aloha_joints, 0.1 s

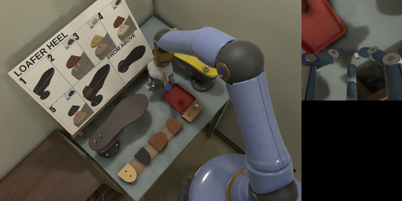R joints 25 43 11 93 3 45 -46, 554 -111 46, 4 16 -99, 89 45 11, 31, tips 0 -24 147, 21 12 147, -20 12 146. Torso joints 514. Base. Camera 206 227 1008, 30 -26 -92, -74 -68 -5
[0.438, 0.747, 0.192, 1.623, 0.047, 0.791, -0.807, 0.22, 0.000, -0.024, 0.147, 0.021, 0.012, 0.147, -0.020, 0.012, 0.146, 0.514, 0.000, 0.000, 0.000]

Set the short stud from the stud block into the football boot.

[0.463, 0.760, 0.208, 1.609, 0.088, 0.802, -0.798, 0.22, 0.000, -0.024, 0.147, 0.021, 0.012, 0.147, -0.020, 0.012, 0.147, 0.514, 0.000, 0.000, 0.000]
